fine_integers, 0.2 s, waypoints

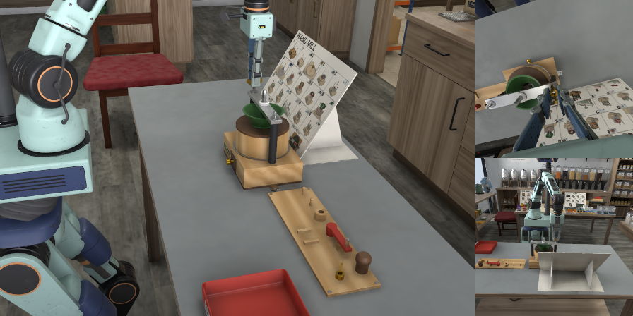R 545 209 1029, 0 0 -100, 0 100 0, 17. Base. Camera 141 -1052 1521, 24 84 -49, 96 -27 2
54532,20851,102875,-60,31409,-10,1703,0,0,0

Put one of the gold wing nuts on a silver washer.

54533,20854,101998,-58,31412,-8,32,0,-63,0
